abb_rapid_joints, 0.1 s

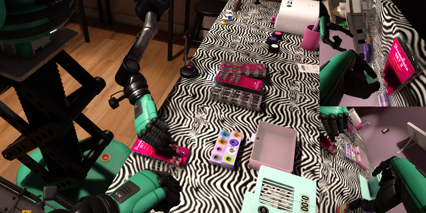R joints -59 116 28 83 26 45 36, 558 -320 115, 48 32 -82, 24 85 47, 40, tips 15 9 125, 15 84 126, 6 43 74, -10 40 66, -22 40 60. L joints 59 21 -90 102 -9 -47 12, 491 -118 46, 80 4 -60, -12 99 -8, 0, tips 15 -35 124, 16 -57 125, 6 -43 68, -10 -41 61, -22 -39 55. Torso joints 230. Camera 658 -595 614, -28 70 -66, 93 37 0
T_ROB_R: MoveAbsJ [-58.7,115.6,27.6,83.1,26.0,44.7,35.6], vmax, fine, tool0;
T_ROB_R: g_MoveTo 39.5;
T_ROB_R: Set_thumb [15.1,9.2,124.5];
T_ROB_R: Set_index [15.1,84.0,125.6];
T_ROB_R: Set_middle [6.3,43.4,74.2];
T_ROB_R: Set_ring [-10.3,40.1,66.3];
T_ROB_R: Set_little [-21.6,39.6,59.7];
T_ROB_L: MoveAbsJ [59.2,20.9,-90.5,101.9,-9.4,-47.1,11.8], vmax, fine, tool0;
T_ROB_L: g_MoveTo 0.0;
T_ROB_L: Set_thumb [15.1,-35.3,124.4];
T_ROB_L: Set_index [16.1,-57.2,125.3];
T_ROB_L: Set_middle [6.4,-43.5,68.3];
T_ROB_L: Set_ring [-10.2,-40.8,61.1];
T_ROB_L: Set_little [-21.6,-39.5,55.4];
Set_torso [230.2];

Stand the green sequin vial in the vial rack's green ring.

T_ROB_R: MoveAbsJ [-58.8,115.6,27.7,83.1,26.0,44.7,35.5], vmax, fine, tool0;
T_ROB_R: g_MoveTo 39.3;
T_ROB_R: Set_thumb [15.2,8.4,124.1];
T_ROB_R: Set_index [15.0,84.5,125.6];
T_ROB_R: Set_middle [6.3,43.4,74.3];
T_ROB_R: Set_ring [-9.8,40.1,66.2];
T_ROB_R: Set_little [-21.4,39.3,59.1];
T_ROB_L: MoveAbsJ [56.7,20.4,-86.4,101.5,-9.3,-48.5,16.9], vmax, fine, tool0;
T_ROB_L: Set_thumb [15.7,-39.1,122.8];
T_ROB_L: Set_index [16.7,-53.3,124.1];
T_ROB_L: Set_middle [6.3,-43.4,68.1];
T_ROB_L: Set_ring [-10.4,-40.9,60.8];
T_ROB_L: Set_little [-20.9,-39.1,55.8];
